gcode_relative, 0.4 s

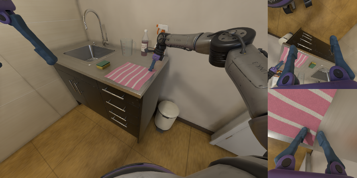R 691 -306 928, 16 21 -97, 79 -61 0, 32. L 374 179 1175, 0 0 -100, 0 100 0, 100. Camera 121 -21 1264, 72 -19 -66, -25 -97 0

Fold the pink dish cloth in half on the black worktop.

T1 G91 G1 X-3.7 Y1.8 Z-2.1 A0.1 B-0.1 C-0.1 S15.6
